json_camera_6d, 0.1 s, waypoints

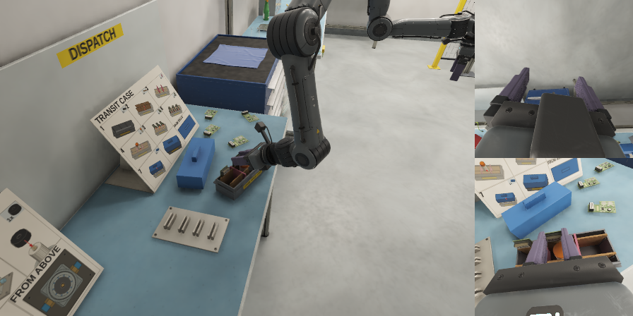R 7 0 968, -67 8 74, 61 -50 61, 30. L 957 -373 1278, 1 77 64, -50 55 -66, 94. Base. Camera 708, -1 -77 -64
{"right": {"position": [0.007, 0.000, 0.968], "rotation": [-0.424, -0.859, -0.286, 0.613, -0.505, 0.608], "gripper": 0.030}, "left": {"position": [0.957, -0.373, 1.278], "rotation": [0.864, 0.316, -0.391, -0.503, 0.552, -0.665], "gripper": 0.094}, "base": [0.000, 0.000, 0.000]}

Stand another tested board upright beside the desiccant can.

{"right": {"position": [0.007, 0.001, 0.971], "rotation": [-0.427, -0.857, -0.289, 0.606, -0.508, 0.612], "gripper": 0.025}, "left": {"position": [0.957, -0.373, 1.278], "rotation": [0.864, 0.316, -0.391, -0.503, 0.552, -0.665], "gripper": 0.094}, "base": [0.001, 0.000, 0.000]}
